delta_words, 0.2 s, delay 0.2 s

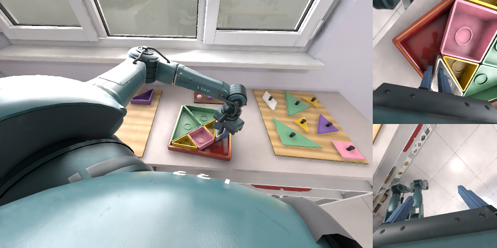R 461 215 -126, 0 100 0, 77 0 -64, 110. L 160 484 348, 0 100 0, -55 0 83, 15. Base. Head 40 50. Camera 525, 0 77 64, 100 0 0

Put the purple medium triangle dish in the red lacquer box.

L left 1 up 15
